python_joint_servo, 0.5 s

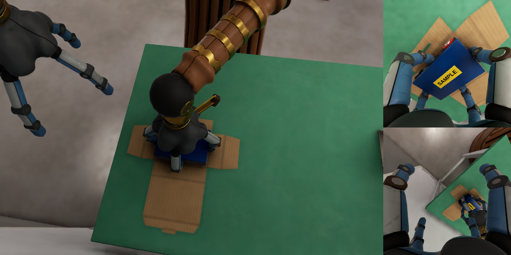R joints 61 79 -117 107 71 -68 -37, 594 -329 264, 0 0 -100, 0 100 0, 195, tips 0 -110 179, 109 0 179, 0 109 179, -109 0 179. L joints -20 24 -17 58 7 -81 -55, 618 -69 32, 0 0 -100, 0 100 0, 141, tips 0 80 178, 56 -1 178, 0 -80 179, -54 -1 178. Torso joints 659. Base. Camera 832 14 708, -37 -9 -93, -16 99 -3
right.servo_j([1.058, 1.385, -2.037, 1.865, 1.234, -1.191, -0.654])
right.gripper.move(0.195)
right.move_thumb(0.000, -0.110, 0.179)
right.move_index(0.109, 0.000, 0.179)
right.move_middle(0.000, 0.109, 0.179)
right.move_ring(-0.109, 0.000, 0.179)
left.servo_j([-0.352, 0.414, -0.288, 1.013, 0.114, -1.410, -0.968])
left.gripper.move(0.141)
left.move_thumb(0.000, 0.080, 0.178)
left.move_index(0.056, -0.001, 0.178)
left.move_middle(0.000, -0.080, 0.179)
left.move_ring(-0.054, -0.001, 0.178)
torso.move(0.659)
base.move(0.000, 0.000, 0.000)

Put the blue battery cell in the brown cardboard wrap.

left.servo_j([-0.354, 0.417, -0.288, 1.001, 0.115, -1.401, -0.968])
left.gripper.move(0.126)
left.move_thumb(0.000, 0.049, 0.175)
left.move_index(0.019, -0.002, 0.164)
left.move_middle(0.002, -0.037, 0.171)
left.move_ring(-0.022, -0.001, 0.167)
